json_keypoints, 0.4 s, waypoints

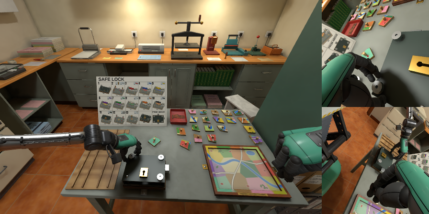R 296 -260 1082, 0 0 -100, -2 100 0, 0, tips 15 59 118, 21 44 123, 5 40 120, -10 42 57, -22 41 52. L 436 176 876, -1 0 -100, -78 62 0, 34, tips 15 -22 124, 24 -71 125, 7 -71 125, -10 -40 66, -21 -39 60. Base. Head 6 34. Camera 110 10 1397, 80 9 -60, 11 -99 -1
{"right": {"points": [296.2, -259.9, 1201.7, 296.3, -270.0, 1081.7, 295.8, -250.0, 1081.6], "thumb": [14.8, 58.7, 118.3], "index": [21.2, 44.3, 122.6], "middle": [5.2, 40.4, 120.0], "ring": [-9.9, 42.5, 57.3], "little": [-21.6, 40.9, 51.8]}, "left": {"points": [437.2, 176.0, 996.3, 415.5, 192.8, 876.4, 457.4, 159.3, 876.2], "thumb": [14.9, -22.5, 124.5], "index": [24.1, -71.0, 125.5], "middle": [6.7, -71.2, 125.1], "ring": [-10.0, -40.0, 65.7], "little": [-21.4, -39.2, 59.8]}, "base": [0.0, 0.0, 0.000], "head": [0.110, 0.591]}

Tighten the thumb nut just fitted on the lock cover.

{"right": {"points": [296.2, -260.0, 1202.4, 296.3, -270.4, 1082.4, 295.8, -250.4, 1082.3], "thumb": [16.2, 58.4, 118.1], "index": [21.5, 42.5, 122.0], "middle": [5.1, 43.4, 121.0], "ring": [-9.9, 42.5, 56.9], "little": [-20.9, 40.9, 52.6]}, "left": {"points": [438.2, 176.7, 997.1, 411.8, 175.3, 877.0, 465.4, 177.8, 877.2], "thumb": [15.0, -22.4, 124.5], "index": [24.2, -71.2, 125.5], "middle": [6.7, -71.3, 125.1], "ring": [-10.0, -40.1, 65.7], "little": [-21.0, -39.3, 59.3]}, "base": [-0.1, 0.0, 0.000]}
